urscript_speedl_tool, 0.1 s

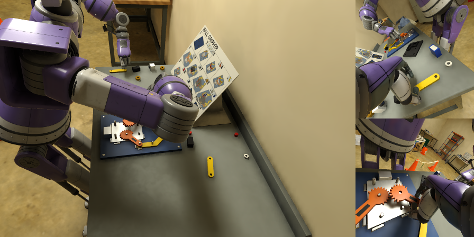R -100 690 697, -6 100 -6, -84 -1 54, 7, tips 18 31 106, 18 62 108, 6 45 62, -10 43 56. L -221 703 1071, 0 100 0, -28 0 96, 17, tips 17 -24 107, 17 -70 107, 6 -44 74, -10 -41 66. Base. Camera 1575, 7 70 71, 100 -10 0

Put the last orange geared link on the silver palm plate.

speedl(in_tool([0.012, 0.044, 0.050, -0.03, 0.01, -0.13]), a=5) # right
rq_move(255) # right
set_thumb([0.000, 0.000, 0.000]) # right
set_index([0.000, 0.000, 0.000]) # right
set_middle([0.000, 0.000, 0.000]) # right
set_ring([0.000, 0.000, 0.000]) # right
speedl(in_tool([0.000, 0.000, 0.000, 0.00, 0.00, 0.00]), a=5) # left
rq_move(208) # left
set_thumb([0.000, 0.000, 0.000]) # left
set_index([0.000, 0.000, 0.000]) # left
set_middle([0.000, 0.000, 0.000]) # left
set_ring([0.000, 0.000, 0.000]) # left
set_base([0.000, 0.000, 0.00])
